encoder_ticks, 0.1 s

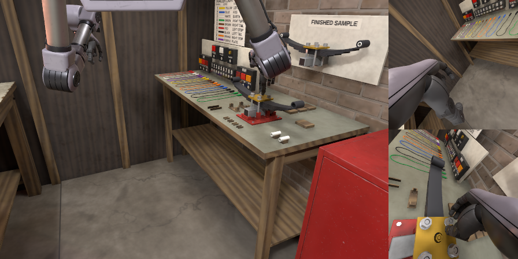R joints 1 31 87 23 -53 11, 488 -489 985, -1 -1 -100, 98 -18 -1, 24, tips 15 27 124, 22 67 125, 5 66 126, -11 40 66, -27 38 59. L joints 1 10 129 8 -92 6, 441 300 1143, 0 0 -100, -100 1 0, 38, tips 15 -10 115, 24 -82 117, 5 -43 74, -11 -40 66, -27 -38 59. Torso joints 758. Base. Camera -770 -140 1353, 91 -1 -41, -1 -100 -1
2065,2397,3040,2315,1446,2174,24,15,27,124,22,67,125,5,66,126,-11,40,66,-27,38,59,2057,2163,3519,2143,996,2117,38,15,-10,115,24,-82,117,5,-43,74,-11,-40,66,-27,-38,59,758,0,0,2048

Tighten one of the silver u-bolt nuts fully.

2086,2456,3009,2567,1444,1863,24,15,27,124,22,67,126,5,66,126,-12,41,66,-27,38,59,2057,2162,3518,2142,996,2116,38,16,-10,115,24,-82,117,5,-43,74,-11,-40,66,-27,-38,59,758,0,0,2048
